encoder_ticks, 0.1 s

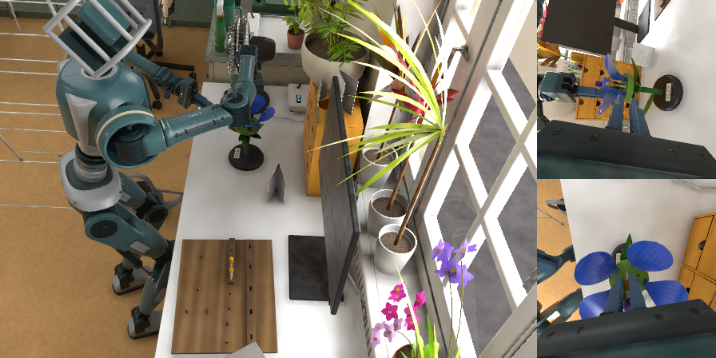R joints 94 3 -92 66 -86 90 -15, 517 28 978, 0 0 -100, 97 -22 0, 11. L joints 27 70 -59 130 -142 4 -72, 401 109 946, 54 -80 -24, -14 20 -97, 11. Torso joints 391. Base. Camera -127 -1315 2111, 35 61 -71, 89 -44 6
3113,2087,1004,2794,1070,3075,1876,11,2352,2840,1378,3522,435,2094,1232,11,391,0,0,2048

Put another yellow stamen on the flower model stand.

3112,2087,1003,2796,1069,3074,1879,8,2352,2841,1378,3522,435,2094,1232,11,391,0,0,2048
